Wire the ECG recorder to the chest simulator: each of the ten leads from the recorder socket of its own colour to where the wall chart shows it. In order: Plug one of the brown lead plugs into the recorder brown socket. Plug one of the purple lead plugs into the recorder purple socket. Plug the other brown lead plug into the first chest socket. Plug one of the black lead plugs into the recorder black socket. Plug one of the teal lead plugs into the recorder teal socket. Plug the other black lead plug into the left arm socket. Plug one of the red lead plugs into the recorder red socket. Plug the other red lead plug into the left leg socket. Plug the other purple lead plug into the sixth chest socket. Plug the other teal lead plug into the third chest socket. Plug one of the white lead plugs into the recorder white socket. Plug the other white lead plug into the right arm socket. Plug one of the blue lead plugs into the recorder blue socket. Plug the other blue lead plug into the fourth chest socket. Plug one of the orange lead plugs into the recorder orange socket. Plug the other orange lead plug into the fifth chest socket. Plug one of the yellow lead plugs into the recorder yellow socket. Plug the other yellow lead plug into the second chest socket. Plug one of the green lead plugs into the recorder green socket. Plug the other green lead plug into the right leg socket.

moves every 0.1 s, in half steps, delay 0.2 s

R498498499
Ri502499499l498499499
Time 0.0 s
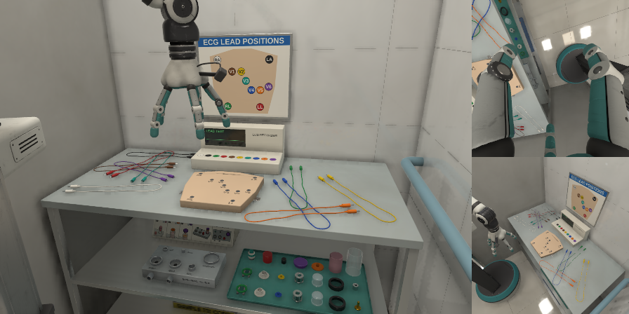C522 R467560439500600500400500491158t500410647i585472647m553573647r447573647l415472647e388440411

Ri510497495l490497495
R499500502i519494489l481494489
Ri518494489l482494489
Ri516495489l484495489
Ri512496491l488496491
Ri507498494l493498494
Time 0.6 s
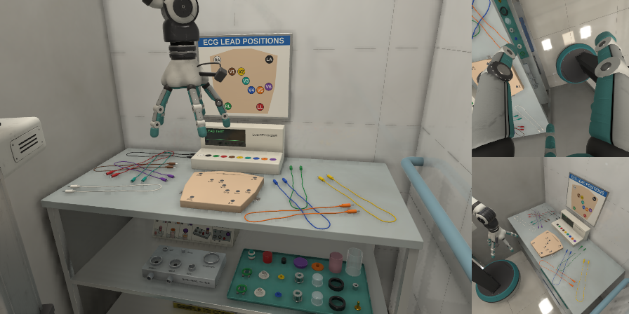C522 R467560440500600500400500491158t500410647i605466636m553573647r447573647l395466636e388440411

Ri504499496l496499496
hold
B502497498
B506489491
B512478482
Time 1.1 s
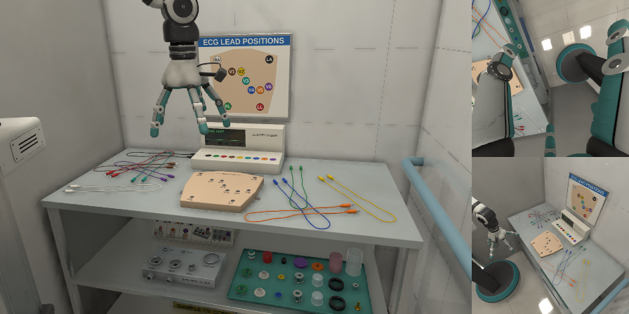C522 R467560439500600500400500491158t500410647i612464629m553573647r447573647l388464629e388440412

B519467474
B524458467
B527451461
B529446457
B530443455
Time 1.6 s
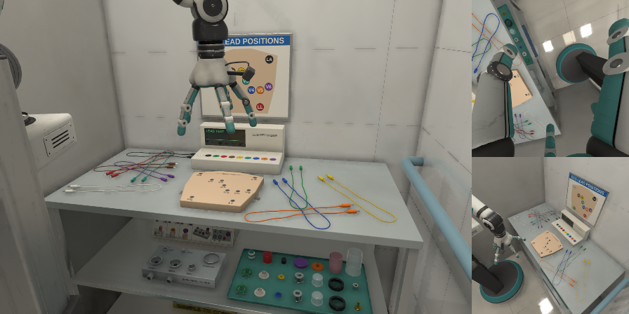C522 R490560440500600500400500501158t500410647i612464629m553573647r447573647l388464629e409440420

B530443455
B530445456
B528449459
B524456465
B519465472
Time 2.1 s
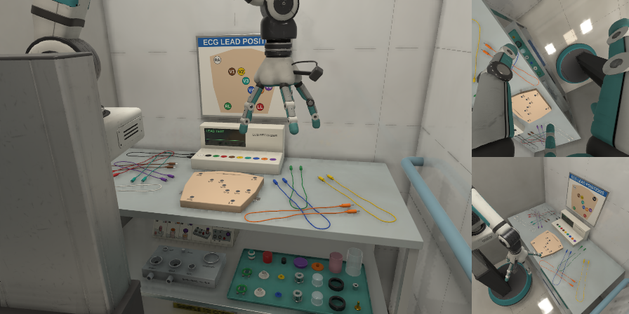C522 R526560436500600500402500517158t500410647i612464629m553573647r447573647l388464629e442440430

B514475480
B508486488
hold
hold
hold
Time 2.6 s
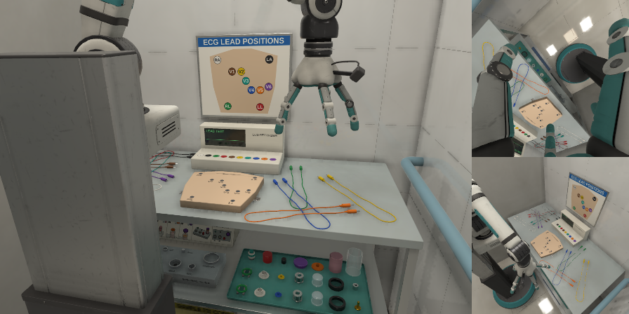C522 R540560433500600500403500524158t500410647i612464629m553573647r447573647l388464629e455439432

hold
hold
hold
hold
hold
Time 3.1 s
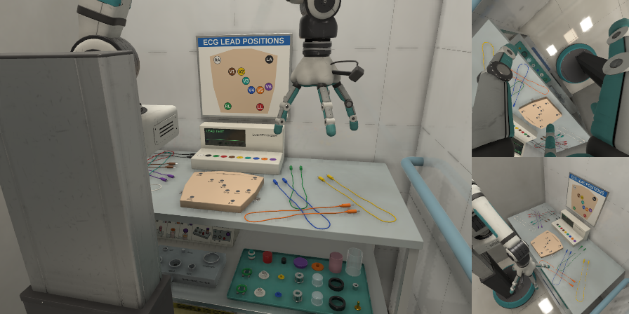C522 R539560433500600500403500524158t500410647i612464629m553573647r447573647l388464629e455440432

R500500531500506500500t500503500m498498500r502498500
R505502565500512500500t500507500m496495500r504495500
R510504599500518500500t500510500m494492500r506492500
R512504621500524500500t500511500m494491500r506491500
R508506631500526500500t500509500m494491500r506491500
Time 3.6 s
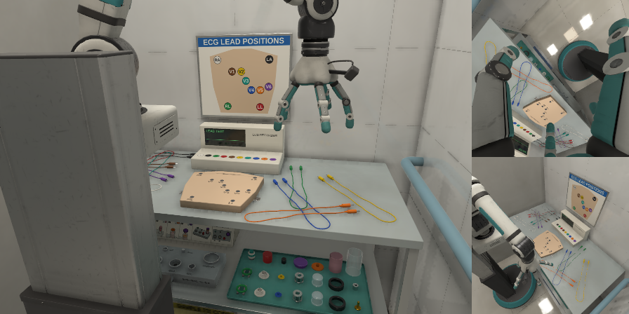C522 R540560445500600500405500531151t500417647i612464629m549568647r451568647l388464629e457440435

R504508633501526498500t500507500m494492500r506492500
R498508631501524498500t500505500m494491500r506491500
R491508630503524500500t500505500m493491500r506491500
R481512629503524500500t500506500m494491500r506491500
R473516627503524500500t500507500m493491500r507491500
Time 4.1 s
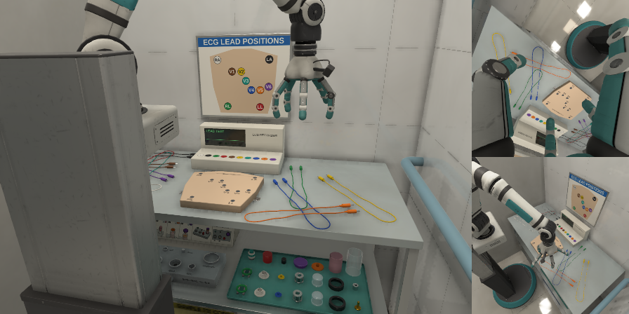C522 R541563480500600499415500553121t500429647i612464629m540554647r460554647l388464629e463444447

R465516623500524500500t500508500m493491500r507491500
R459516621500522500500t500508500m493491500r507491500
R452518617503522500500t500508500m493491500r507491500
R448520613503522500500t500508500m493490498r507491498
R442522611503522500500t500508500m493490494r507490494
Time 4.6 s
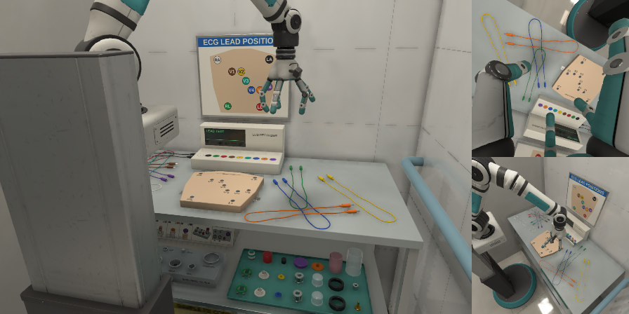C522 R531567514500600499429501570092t500440647i612464629m530541647r470541647l388464629e464449461

R437524610503522500500t500509500m493490490r507490490
R431522607503522500500t500510500m494491488r506491489
R423522605502520501500t500511496m494492491r506492491
R418522601502520501500t500512492m498497495r503497495
R415520596503520500500t500511489m498497498r503497498
